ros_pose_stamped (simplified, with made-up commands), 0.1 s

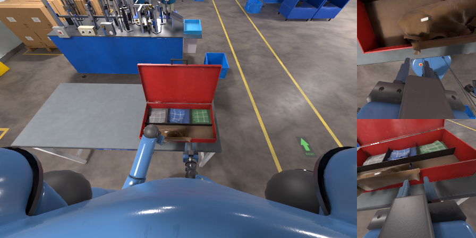R 382 -78 871, 93 -2 -38, -2 -100 0, 38. L 394 136 904, 14 0 -99, -33 -94 -5, 36. Base. Head 0 58. Camera 99 0 1671, 53 0 -85, 0 -100 0
right_pose: {position: {x: 0.3819, y: -0.0779, z: 0.8709}, orientation: {x: 0.830, y: -0.010, z: 0.558, w: 0.005}}
right_gripper: {position: 0.0382}
left_pose: {position: {x: 0.3942, y: 0.1363, z: 0.9037}, orientation: {x: -0.983, y: 0.170, z: -0.067, w: 0.012}}
left_gripper: {position: 0.0356}
base: {forward: 0.0000, left: 0.0000, turn_left: 0.000}
head: {pan: -0.001, tilt: 1.013}

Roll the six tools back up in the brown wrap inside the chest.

right_pose: {position: {x: 0.3834, y: -0.0763, z: 0.8655}, orientation: {x: 0.829, y: -0.012, z: 0.559, w: 0.006}}
left_pose: {position: {x: 0.3952, y: 0.1368, z: 0.8959}, orientation: {x: -0.983, y: 0.170, z: -0.067, w: 0.012}}
base: {forward: 0.0001, left: 0.0000, turn_left: 0.000}
